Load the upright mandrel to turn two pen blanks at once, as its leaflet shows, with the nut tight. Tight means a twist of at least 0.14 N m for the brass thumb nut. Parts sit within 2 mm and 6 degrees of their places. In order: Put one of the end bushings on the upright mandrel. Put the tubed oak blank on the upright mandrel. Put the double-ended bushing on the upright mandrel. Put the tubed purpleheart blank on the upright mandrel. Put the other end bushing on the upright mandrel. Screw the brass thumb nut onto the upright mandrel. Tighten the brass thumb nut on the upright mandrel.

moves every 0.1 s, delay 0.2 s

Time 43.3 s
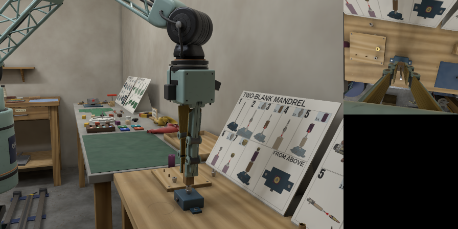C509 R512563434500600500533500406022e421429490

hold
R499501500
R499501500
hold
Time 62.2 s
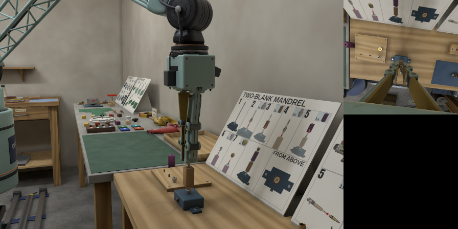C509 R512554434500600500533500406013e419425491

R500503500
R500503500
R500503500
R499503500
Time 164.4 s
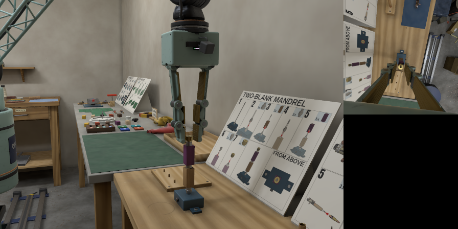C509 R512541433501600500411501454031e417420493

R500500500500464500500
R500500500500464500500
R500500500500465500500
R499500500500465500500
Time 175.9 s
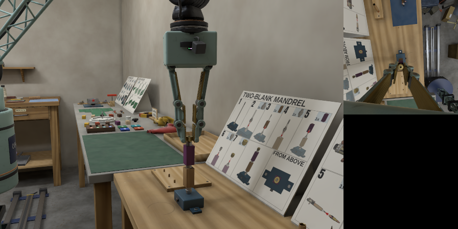C509 R512541433501600500400501497018e416419493

R500500500500535500500
R500500500500535500500
R500500500500536500500
R500500500500536500500
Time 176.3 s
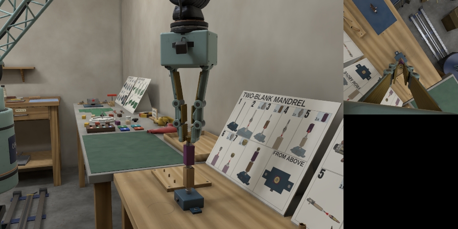C509 R512541433501600499415501553018e416419493

R500500500500536500500
R500500500500536500500
R500500500500535500500
R500500500500535500500
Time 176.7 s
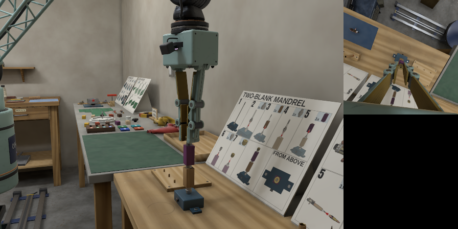C509 R512541433500600499448501585018e417419493

R500500500500528500500
R500500500500514500500
hold
hold
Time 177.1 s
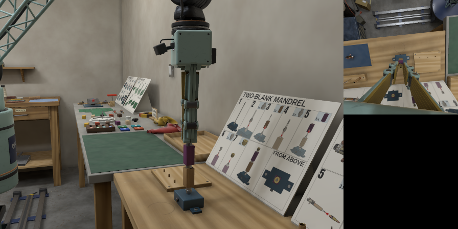C509 R512541433500600499496501600018e417420493

R500500500500500500515
R500500500500500500512
hold
hold
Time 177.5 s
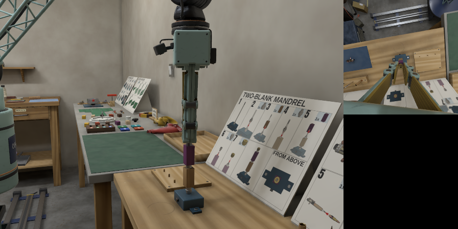C509 R512541433500600499497501600018e417420493

hold
hold
R500500500500492500500
R500500500500478500500
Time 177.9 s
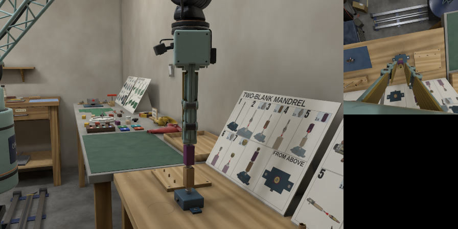C509 R512541433500600499497501600031e417420493

R500500500500468500500
R500500500500464500500
R500500500500464500500
R500500500500464500500
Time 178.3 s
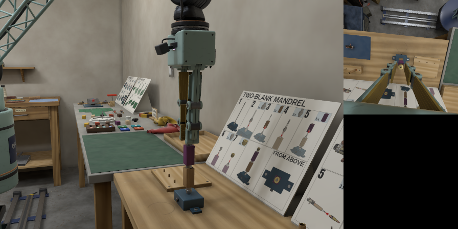C509 R512541433500600499458501591031e417420493

R500500500500465500500
R500500500500465500500
R500500500500464500500
R501500500500464500500
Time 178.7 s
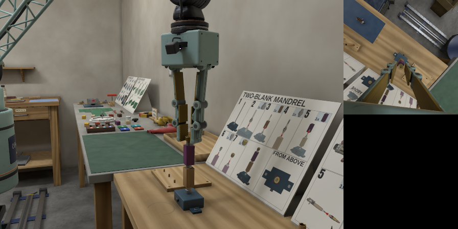C509 R512541433501600499422501563031e417419493

R500500500500465500500
R500500500500465500500
R500500500500464500500
R500500500500464500500
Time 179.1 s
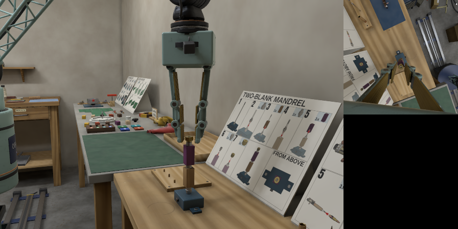C509 R512541433501600500400501508031e416419493

R500501500500464500500
R500500500500465500500
R500500500501464500500
R500500500500464500500
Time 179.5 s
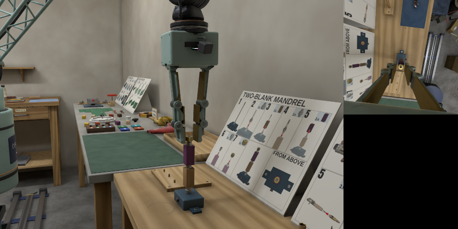C509 R512541433501600500407501462031e416419493

R500500499500465500500
R500500500500465500500
R500500499500465500500
R500500500500464500500
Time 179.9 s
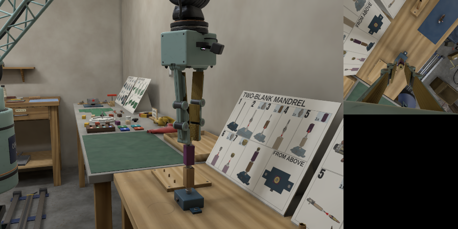C509 R512541433501600501444501417031e416420493

R500500500500464500500
R499500500500465500500
R499500500500475500500
R500499500500489500500
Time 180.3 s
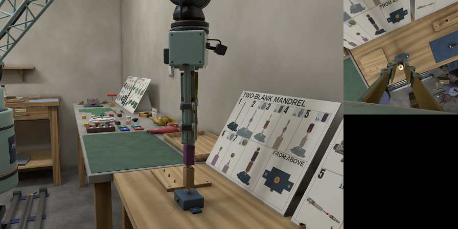C509 R512541433500600501487501401031e417420492

R500500500
hold
R500500501
hold
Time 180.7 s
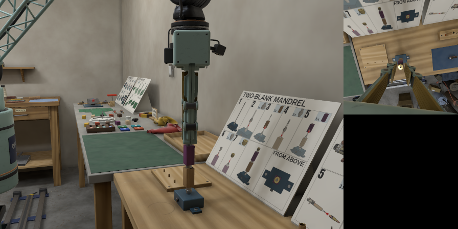C509 R512541433500600501503501400031e417420492

hold
hold
R500500500500500500470
hold
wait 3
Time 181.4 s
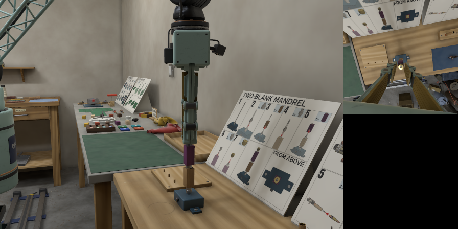C509 R512541434500600501503501400030e417420492

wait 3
R500500500
hold
hold
R500500500500504500500
R500500500500517500500
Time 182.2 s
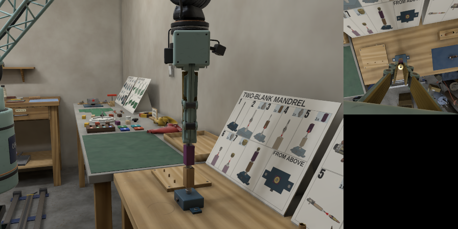C509 R512541434500600501503501400018e417420492

R500500500500530500500
R500500500500535500500
R500500500500536500500
R500500500500536500500
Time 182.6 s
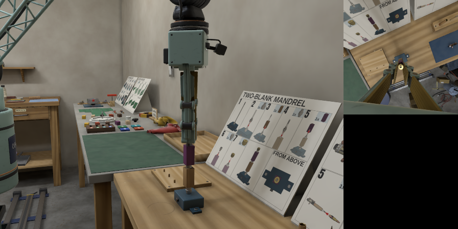C509 R512541433500600501467501406018e417420493

R500500500500536500500
R500500500500536500500
R500500500500536500500
R500500500500536500500
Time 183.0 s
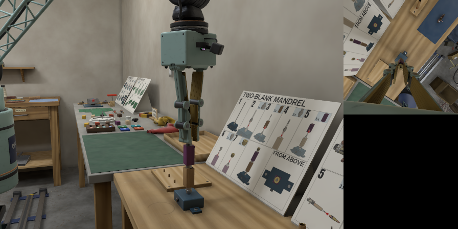C509 R512541433501600501424501435018e416419493

R500500500500535500500
R500500500500535500500
R500500500500536500500
R500500500500536500500
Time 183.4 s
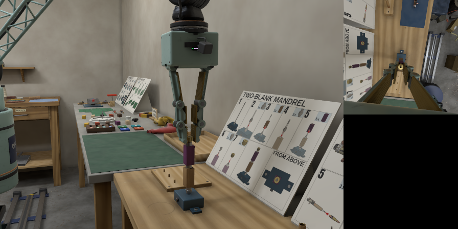C509 R512541433501600500403501476018e416419493

R500500500500536500500
R500500500500536500500
R500500500500536500500
R500500500500535500500
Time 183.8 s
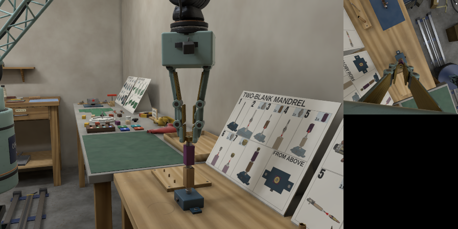C509 R512541433501600499406501535018e416419493

R500500500500535500500
R500500500500535500500
R500500500500536500500
R500500500500536500500
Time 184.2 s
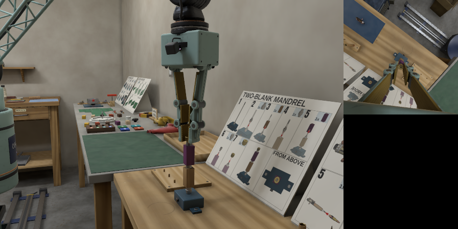C509 R512541433501600499436501577018e417419493

R500500500500536500500
R500500500500535500500
R500500500500529500500
R500500500500515500500
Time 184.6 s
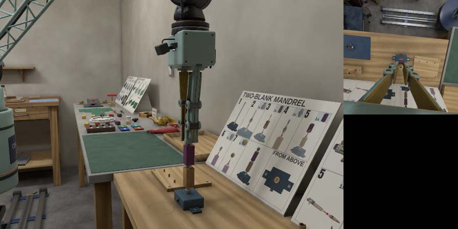C509 R512541433500600499484501599018e417420493

hold
R500500500500500500500
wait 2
R500500500500500500514
R500500500500500500512
hold
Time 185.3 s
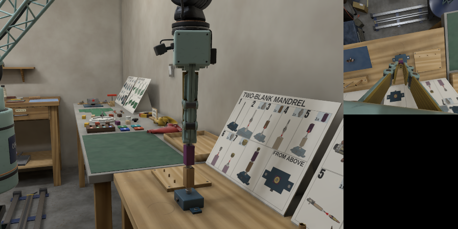C509 R512541433500600499497501600018e417420493

hold
hold
hold
hold
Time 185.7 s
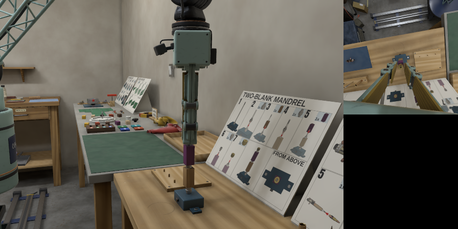C509 R512541433500600499497501600031e417420493

hold
R500500500500500500470
hold
hold
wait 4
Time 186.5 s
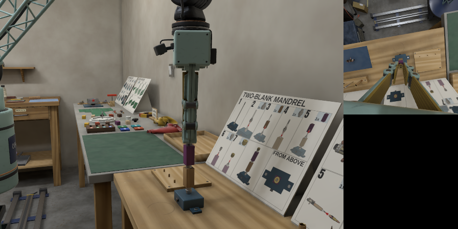C509 R512542433500600499497501600019e417420493

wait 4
R500500500500500500514
R500500500500500500511
hold
hold
hold
